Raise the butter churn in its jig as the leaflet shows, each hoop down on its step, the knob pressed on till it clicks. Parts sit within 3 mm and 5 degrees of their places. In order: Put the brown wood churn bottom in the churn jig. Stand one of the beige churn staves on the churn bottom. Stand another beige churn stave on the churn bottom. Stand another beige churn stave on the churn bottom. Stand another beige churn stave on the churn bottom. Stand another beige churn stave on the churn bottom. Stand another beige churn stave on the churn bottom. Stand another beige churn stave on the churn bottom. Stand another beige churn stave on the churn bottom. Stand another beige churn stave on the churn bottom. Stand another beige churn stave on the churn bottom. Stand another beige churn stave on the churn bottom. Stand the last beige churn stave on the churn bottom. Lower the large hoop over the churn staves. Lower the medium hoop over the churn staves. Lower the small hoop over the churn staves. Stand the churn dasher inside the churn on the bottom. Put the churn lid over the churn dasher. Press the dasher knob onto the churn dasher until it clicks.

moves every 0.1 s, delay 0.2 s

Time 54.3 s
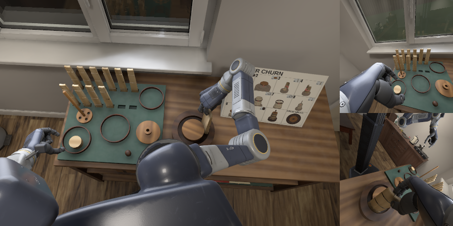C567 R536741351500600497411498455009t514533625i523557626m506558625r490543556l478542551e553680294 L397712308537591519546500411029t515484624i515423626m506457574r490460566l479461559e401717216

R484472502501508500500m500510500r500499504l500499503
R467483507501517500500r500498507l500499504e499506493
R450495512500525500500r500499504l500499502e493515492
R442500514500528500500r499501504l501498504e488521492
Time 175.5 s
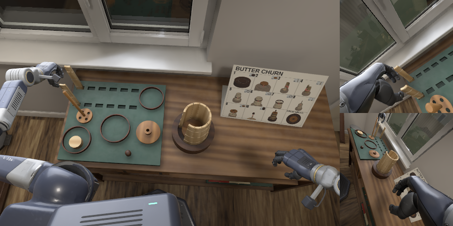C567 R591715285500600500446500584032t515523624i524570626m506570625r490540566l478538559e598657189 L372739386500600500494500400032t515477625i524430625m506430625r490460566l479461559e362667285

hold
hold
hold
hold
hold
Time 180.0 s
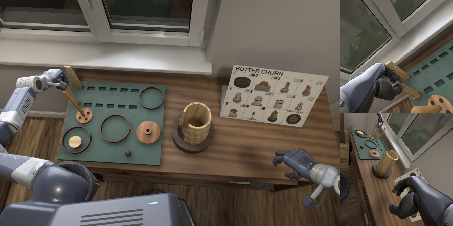C567 R591715285500600500446500584032t515523624i524570626m506570625r490540566l478538559e598657189 L372753387500600501494501400005t515463624i525443626m507443625r490459557l478459552e364675287

L500475499
L500469499
L504461498499501500500e497475497
L510458497499502500500e499471498
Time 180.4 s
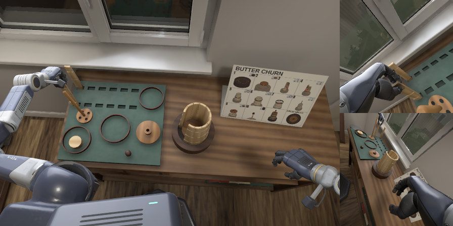C567 R591715285500600500446500584032t515523624i524570626m506570625r490540566l478538559e598657189 L372747386500600501494501400005t515463624i525443626m507443625r490458556l478458551e363672286

L529467497500506500500
L547481495500510500500
L557492491500512500500e503488506
L558497485500513500500e503490506
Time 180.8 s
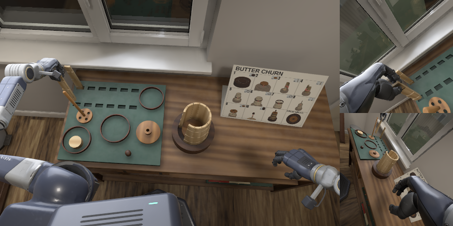C567 R591715285500600500446500584032t515523624i524570626m506570625r490540566l478538559e598657189 L378731386500600500490500401005t515463624i525443626m507443625r490458556l478458551e362662285

L557499479500513500500e502492503
L555499475500513499500e502493503
L554499474500513499500e502493504
L554500473500513500500e504492508
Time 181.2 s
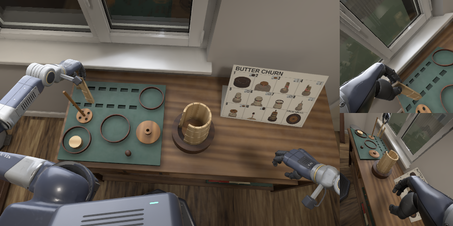C567 R592716285500600500446500584032t515523624i524570626m506570625r490540566l478538559e598657189 L403729380499600500471500404005t515463624i525443626m507443625r490458556l478458551e363657287

L554501474500513500500e506494513
L555502475499513500500e508497518
L555501475500513499500e511497521
L554501473500513499500
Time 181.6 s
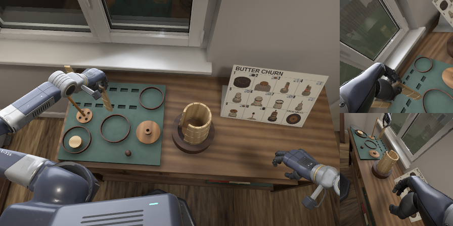C567 R591715285500600500446500584032t515523624i524570626m506570625r490540566l478538559e598657189 L427730369500600501453500412005t515463624i525443626m507443625r490458556l478458551e365654290

L554500472500513500500
L554499473500513500500t504477490i497512495r500499499e518503530
L553499474500512499500e522504532
L553499475500512499500e525506533
